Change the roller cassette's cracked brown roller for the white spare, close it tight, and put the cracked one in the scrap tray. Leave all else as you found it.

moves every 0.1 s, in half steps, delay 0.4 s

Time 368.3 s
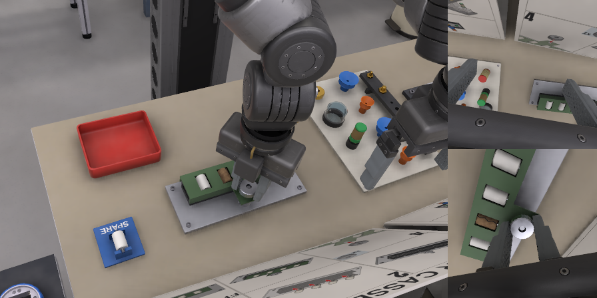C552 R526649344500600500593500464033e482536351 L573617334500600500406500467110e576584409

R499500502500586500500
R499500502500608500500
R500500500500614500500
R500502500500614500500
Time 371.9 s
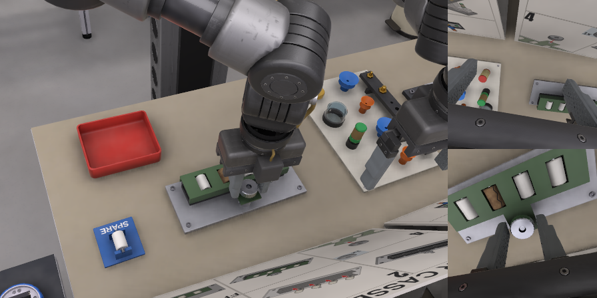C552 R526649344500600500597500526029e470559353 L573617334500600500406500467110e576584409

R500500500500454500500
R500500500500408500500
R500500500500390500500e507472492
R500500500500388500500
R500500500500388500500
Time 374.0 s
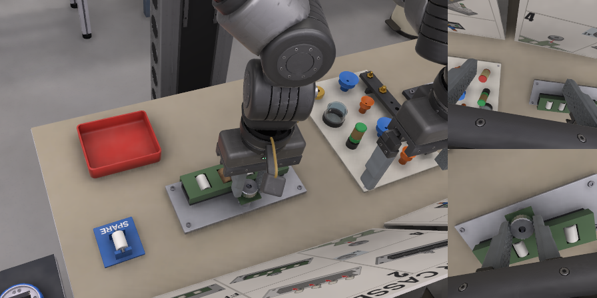C552 R526648344500600500412500453028e480538350 L573617334500600500406500467110e576584409

R501498498501388498500e498498499
R501498498501388498500e503496499
R501498498500386500500e500496500
R501498498500386500500e500500500
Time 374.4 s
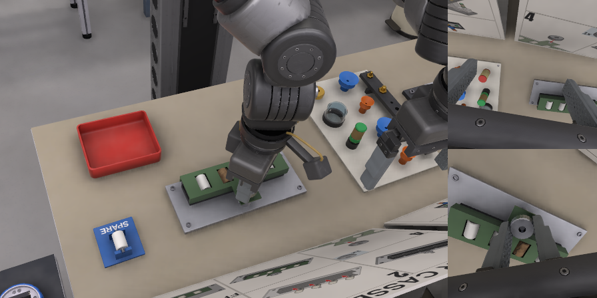C552 R526648344500600500474500404028e479539350 L573617334500600500406500467110e576584409

R500498500500386500500
R500498500500386500500
R500498500500396500514
R500498500500432500508
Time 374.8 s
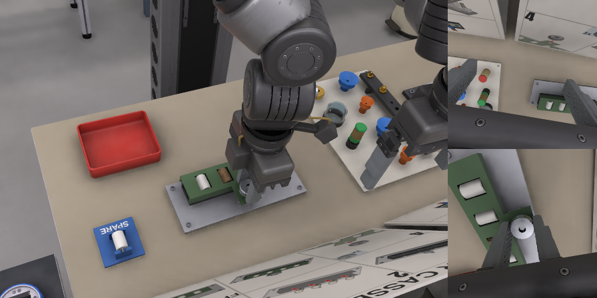C552 R526648344500600500552500414028e479538350 L573617334500600500406500467110e576584409

hold
hold
R500500500500508500500
R502500501500546500500
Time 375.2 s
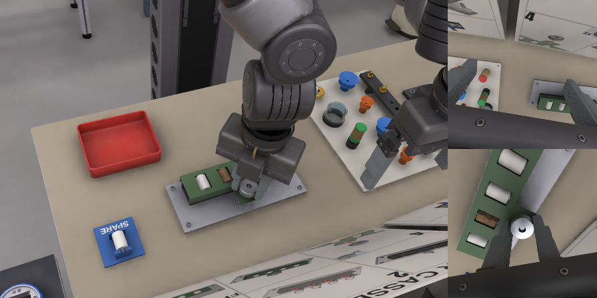C552 R526648344500600500595500469036e483534351 L574617334500600500406500467110e576584409

R501500503500586500500
R499502502500608500500
R498500499500612500500
R498500499500614500500
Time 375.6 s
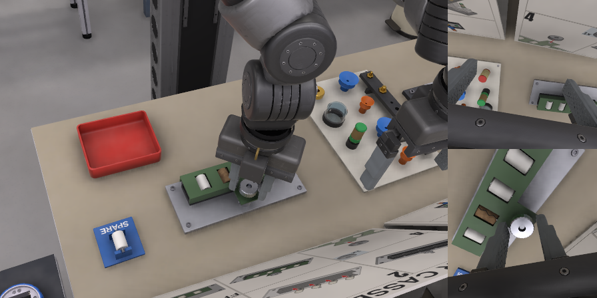C552 R526648344500600500591500457036e482535351 L573617334500600500406500467110e576584409

R500500500500614500500
R502502501500612500500
R500500500500612500500
R500500500500612500500
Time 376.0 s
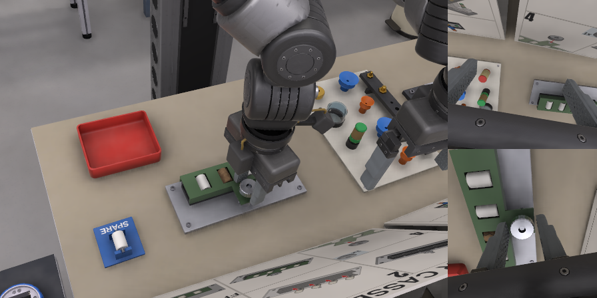C552 R526648344500600500533500406036e478541350 L573617334500600500406500467110e576584409

R500500500500612500500
R500500500500612500500
R500500500500612500500
R499500502500612500500
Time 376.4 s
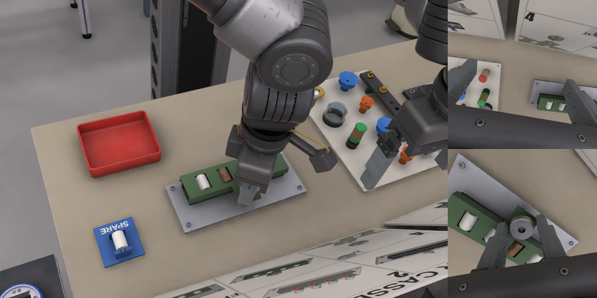C552 R526648344500600500445500417036e474548351 L573617334500600500406500467110e576584409

R502500501500614500500
R500500500500612500500e497508501
R499500502499612502500e504496499
R500498500499610502500e504496499
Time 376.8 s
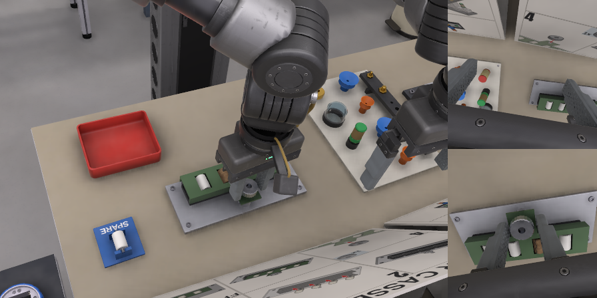C552 R526648344500600500404500473036e471554352 L573617334500600500406500467110e576584409

R502500501500612500500e502498501
R500500500500614500500e500500500
R500500500500614500500e500500500
R499500502500614500500e502504501
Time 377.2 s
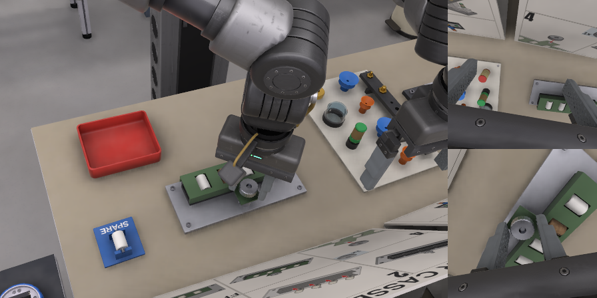C552 R526648344500600500414500551036e471555352 L573617334500600500406500467110e576584409

R500500500500612500500e500498500
R500500500500612500500e500498500
R500500500500612500500e500496500
R499500502500612500500e500502500
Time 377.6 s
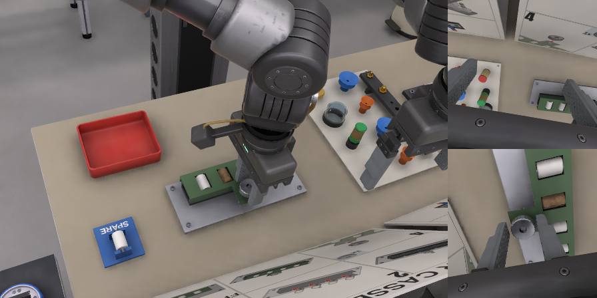C552 R526648344500600500488500599036e471555352 L573617334500600500406500467110e576585409

R500500500500612500500e497504501
R500500500501612498500
R500498500500604500500e494514504
R499500502500568500500
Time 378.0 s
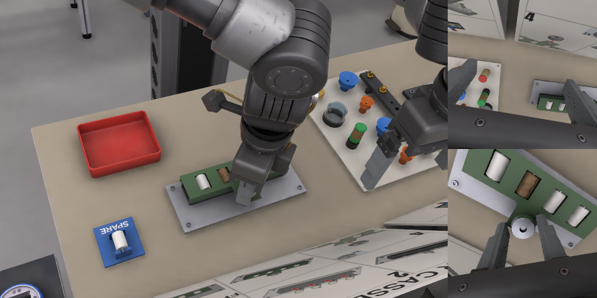C552 R526648344500600500556501583036e471555352 L573617334500600500406500467110e576584409

R502500501500528500500
hold
R500498500500500500464
hold
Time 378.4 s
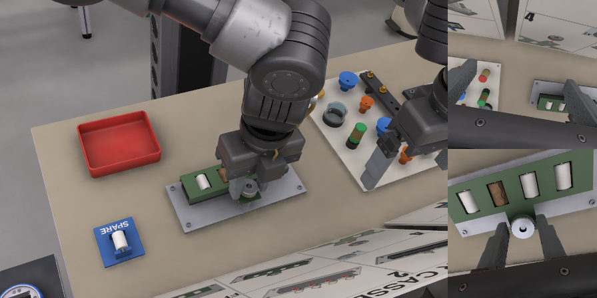C552 R526648344500600500596500527036e471557353 L573617334500600500406500467110e576584409

hold
hold
hold
hold
